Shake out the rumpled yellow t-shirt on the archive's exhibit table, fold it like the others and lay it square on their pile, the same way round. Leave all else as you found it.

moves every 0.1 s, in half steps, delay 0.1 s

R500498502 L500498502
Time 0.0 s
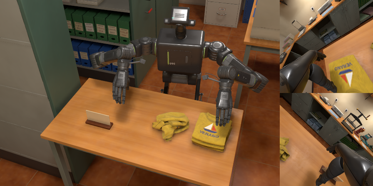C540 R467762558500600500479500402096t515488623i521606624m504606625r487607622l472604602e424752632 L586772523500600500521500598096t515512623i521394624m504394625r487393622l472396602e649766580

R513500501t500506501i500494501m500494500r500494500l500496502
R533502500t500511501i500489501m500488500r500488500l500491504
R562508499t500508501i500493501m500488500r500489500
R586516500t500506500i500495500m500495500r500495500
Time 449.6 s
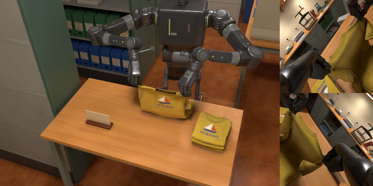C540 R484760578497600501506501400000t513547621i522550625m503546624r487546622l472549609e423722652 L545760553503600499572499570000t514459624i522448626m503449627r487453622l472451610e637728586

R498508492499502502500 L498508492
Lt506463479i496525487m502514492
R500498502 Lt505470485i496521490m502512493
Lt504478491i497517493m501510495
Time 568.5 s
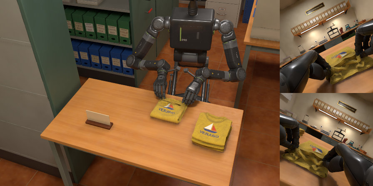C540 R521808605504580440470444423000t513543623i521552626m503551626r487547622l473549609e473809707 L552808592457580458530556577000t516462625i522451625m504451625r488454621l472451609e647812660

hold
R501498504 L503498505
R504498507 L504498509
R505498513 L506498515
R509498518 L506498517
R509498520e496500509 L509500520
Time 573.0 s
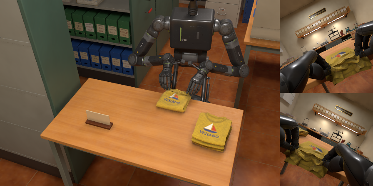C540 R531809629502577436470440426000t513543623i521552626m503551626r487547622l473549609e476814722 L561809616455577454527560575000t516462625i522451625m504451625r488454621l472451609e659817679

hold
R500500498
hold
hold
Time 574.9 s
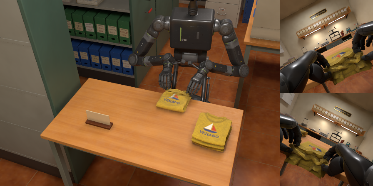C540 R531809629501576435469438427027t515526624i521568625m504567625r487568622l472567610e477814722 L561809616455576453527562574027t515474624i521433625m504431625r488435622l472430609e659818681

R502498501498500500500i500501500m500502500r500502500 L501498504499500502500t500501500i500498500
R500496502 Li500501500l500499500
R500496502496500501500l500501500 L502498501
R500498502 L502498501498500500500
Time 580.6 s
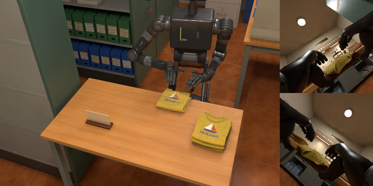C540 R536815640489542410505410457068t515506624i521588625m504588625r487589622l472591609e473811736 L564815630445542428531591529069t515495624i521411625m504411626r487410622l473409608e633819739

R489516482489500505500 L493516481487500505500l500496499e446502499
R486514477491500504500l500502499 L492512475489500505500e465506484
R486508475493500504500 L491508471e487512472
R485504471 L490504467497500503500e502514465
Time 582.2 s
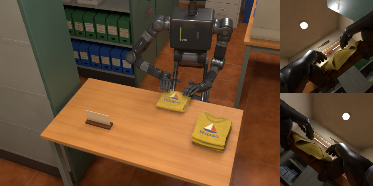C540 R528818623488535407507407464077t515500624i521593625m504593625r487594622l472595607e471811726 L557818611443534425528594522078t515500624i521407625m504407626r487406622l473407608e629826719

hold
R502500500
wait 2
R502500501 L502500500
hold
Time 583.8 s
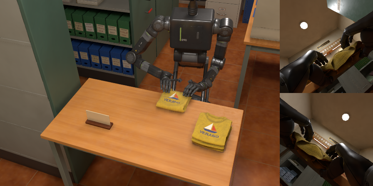C540 R528817624487534407508407465049t515514624i521578625m504578625r487580622l472580609e472811726 L557817613443534425528594522046t515485624i521423625m504423626r487422622l472421610e629825720

R504496501i500497500m500499500r500495500l500496500 L501496504t500497500
R504496501t500507499i500496500m500497500r500495500l500496500 L500496502t501493499i500505499m500504499r500507500l500506500
Rt500508499i500495500m500496500r500496500l500496500 L500498502t502477495i500513498m500508498r500507500l500507500
R502496501t501510498i500495499m500496499r500496500 L500498502t503469491i499517496m500510497r500507500l500507500
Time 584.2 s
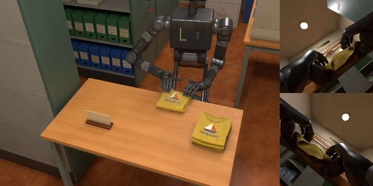C540 R529817624487534407507407465040t515520624i521573625m504576625r487572622l472575609e472811726 L557816614443534425528594522032t516476624i521430624m504429625r487429622l472427609e630825721

Rt501512498i500495499m500496499r500497500l500497500 Lt501480495i500511498m500507499r500506500l500505500
Rt501514498i500495499m500496500r500497500l500497500 Lt499495499i500504500m500504500r500506500l500506500
Rt501515497i500496499 Lt499504502i500502501m500502501r500506500l500506500
Rt501514497i500497500m500497500r500498500l500497500 Lt498506503i500501501r500505500l500505500
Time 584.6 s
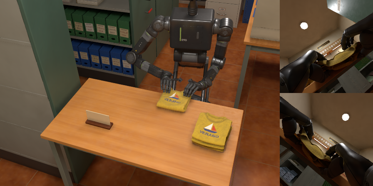C540 R529817624488534407507407465034t515521625i521567624m504571625r487569622l472571609e472811727 L557816614443534425528594522010t517461620i521437624m504435624r487436622l472434610e630825721

Rt501512498i500499500r500497500l500497500 Lt498507503m500502501r500504500l500504500
Rt500509499i500501501m500499500 Lt498506502r500503500l500503500
Rt500508499 Lt499505502r500503500l500503500
Rt500507499r500499500l500499500 Lt499504501m500501500
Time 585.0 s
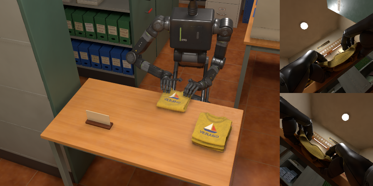C540 R529817624488534407507407465034t515520625i521567625m504570625r487566622l472568609e472811727 L557816614443534425528594522014t516466623i521437625m504437625r487440622l472438610e630825721

R502498500r500499500l500498500 Lr500502499l500502500
Rt500507499 Lt499503501m500501500
Ri500501500r500499500
Rt500506499
Lr500501500
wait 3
R503498503 L501502498
R503498505 L502500501
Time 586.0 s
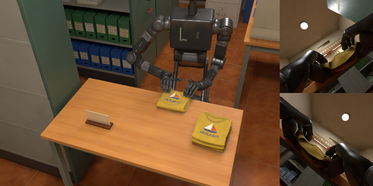C540 R529817624488534407508407465035t515519625i521569625m504570625r487565622l472566609e472811726 L557816614443534425528594522016t516469624i521438625m504438625r487443621l472441609e630825721

R506496507t500505499 L503500503t499502500
R504498507 L503498503t499501500l500501500
hold
R502500501
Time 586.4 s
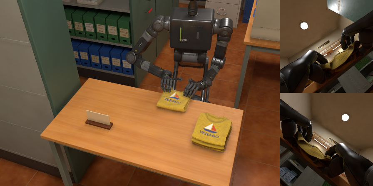C540 R530816626487534407507407465030t515525624i521569625m504570625r487565622l472566609e472811727 L557816615443534425528594522018t515471624i521438625m504438625r487443621l472441609e630825722

L500500500
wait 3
Rt500505499i500498500m500499500 L502498500t500495499i500503500m500502500
R500498500t501512498i500494499m500497500 Lt501488497i500506499m500503499
R500496500t502518496i500491498m500496499 L502496500t502481494i500510497m500505498
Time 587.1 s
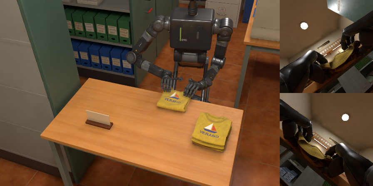C540 R530816626487534407508407465027t515527624i521568625m504569625r487565622l472566609e472811727 L557816615443534425528594522015t515469624i521439625m504439625r487443621l472442609e630825722

Rt502516496i500491498m500495499r500499500l500499500 Lt502482494i499510497m500505498r500501500
R502496500t501513496i500492498m500495499r500497500l500497500 L502496500m500505498r500502500l500501500
Rm500495499 L502498501
R502496500t501508497i499492498m500495499r500497500l501497500 L502498501i500510497m501506499r500502500l500502500
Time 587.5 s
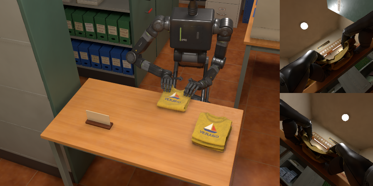C540 R530816626487534407508407465007t516541621i521562624m504564624r487563622l472565609e472811728 L557815615443534425528594522006t516461622i520440625m504441624r487444621l472442609e631825722

Rt501508497r500497500 L502498500t502487495i500511496
Rt501509497i499491498l500498500 Lr500502500
Rm500496499l500498500 Lt501486495i499511496m500506497l500501500
Rt501510497i500491497r500498500
Ri500490497m500495499l500498500
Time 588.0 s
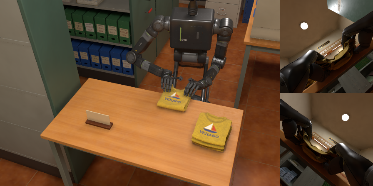C540 R530815626488534407508407465006t516541622i521562625m504562625r487559622l472560609e472811728 L558815616443534425528594522005t515461622i520441625m504442625r487446622l472444609e631825722

Rt501511496r500498499 Lm500506498r500501500
Rr500498499
Ri500489497m501495499l500499500
Li500512497l501501500
Rt501512495m500495498r500498500l500499500 Lt502485495
Ri499488496m500494497l500499500 Li500512496r500502500
Rt501513495m500494498 L500500500t502484494i500512495m501507497l500501500
Li499513495m501508497r500503500l500501500
hold
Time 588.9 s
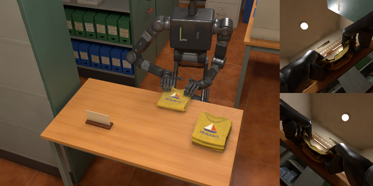C540 R530815626487534407508407465006t517540622i521561625m504561625r487557622l472558609e472811728 L557815616443534425528594522005t516462623i521441625m504442626r487447622l473446610e631825722

Rr500498500l500499500
Lt502483494
hold
Ll500501500
hold
hold
hold
R500498498
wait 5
R500490500504500499500 L501488498504500499500
R500478498510500498500 L501476496507500496500
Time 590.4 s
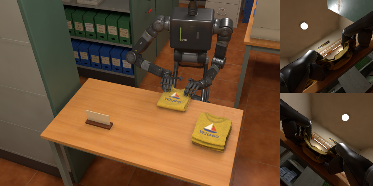C540 R530815626488534407508407465006t517540622i521561625m504561625r487556622l472557609e472811728 L557815616443534425528594522005t516461623i520441626m504442626r487448622l473447609e632825722

R500460498515500494500 L499458496513500495500
R501446496518500491500 L499446496517500494500
R501438496520500491500e490490484 L501436494521500493500t502481492i500515495m500508497
R500434492522500490500e489490472 L500434492525500492500
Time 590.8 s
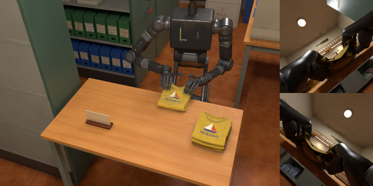C540 R530808626489544411504411455005t517540622i521561625m504561625r487556622l472557609e470810727 L557807615445543428531590530005t516461623i520441626m504442626r487448622l473447609e651824703

R495434487524500490500e490490459 L497438486526498490500t503476490i500517494m500510496
R493434481526500490500e492490449 L493440481526500488500t503472487i499520492m500511495r501502499l500501500
R490436478526500490500t501514495e493486436 L492438475526500488500t504468483i498522490m501513494
R489436472526500490500e494480425 L491436471526500490500t505464480i498524489m501514493l500502500
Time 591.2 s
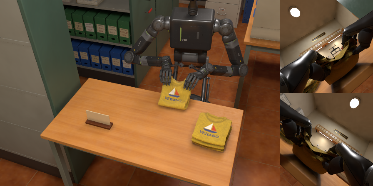C540 R529797624492557418499418443006t517540622i521561625m504561625r487556622l472557609e469808721 L557797613448556436536583543004t516461623i522442626m504443626r487448622l473447609e659818682

R489440470524500490500e495476419 L489440470526500490500t505460476i496526487m501515492r500502500
R488440468524500490500i499488496 L486442468526500488500t504462479i496524489m501515493
R488444466524500490500t501515494 L486442466524500488500t505462478i498526488
R485444464524500490500t501517493i499487496m500493497 L485442464524500490500t505465481i498524489m502514494r500502499
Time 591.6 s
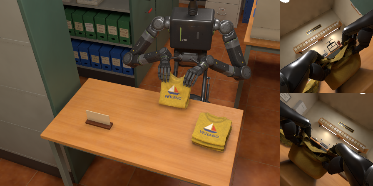C540 R527785618497572430493430429006t516540622i521561625m504561625r487556622l472557609e468802701 L554785607453572448542570558003t516461623i520442626m504444626r487450622l473449609e653807655

R485448463524500490500t501516494 L485446463524500490500t505461477i499527487m501516492l500501500
R484448461524500490500t502519492i500485495l500499500 L484448461524500490500t504467483i497523490m500514494r500503499
R484448459524500490500t501518493i500486496r500498500 L484448461522500490500t503468484i497522491
R484446459522500490500t501516494i500488496m501494498 L484446461523500492500t503469485m498513494
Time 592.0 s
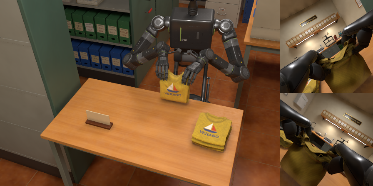C540 R524775610502582443489444418005t516540623i521560626m504560625r487556622l472557609e469795687 L551775600459582461547556568003t517461624i522443626m505444627r487451622l473450610e644796641

R485446463522500490500i499488496e506446439 L484444461523500492500t502472487i497520492m501512494l500501500
R485446464522500490500t501517493i499487495l500499500e506444441 L485444463522500490500t502475490i498517493m502511495
R485444464520500491500 L487444464522500490500t501478492i498515495m502510496
R486444466520500491500m500494497 L488444466520500491500i497515494
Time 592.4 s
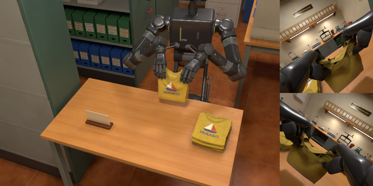C540 R521766603508590457486458410006t516539623i521559626m504559625r487555622l472556609e471784675 L548766592464589474550542576004t516463624i523444626m503445627r487452622l473451610e635784632

R486444468518500491500 L488444468519500493500t501477491
R489448472518500491500 L489448472517500494500i498516494
R493458479515500494500m500494498 L491458480515500494500
R495470487509500496500 L495468487509500496500
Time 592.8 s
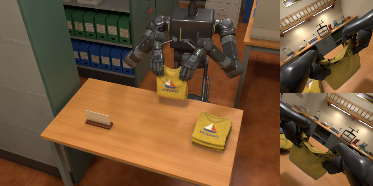C540 R518756597513594469484471406006t516539623i521559625m504559625r487554622l472555609e474775667 L546756586468594486552529580004t516463625i521444627m504445627r487452622l473451610e628772626

R499482494504500499500 L499482494505500497500
Rr501499499
R502496501500500500500t501518493
hold
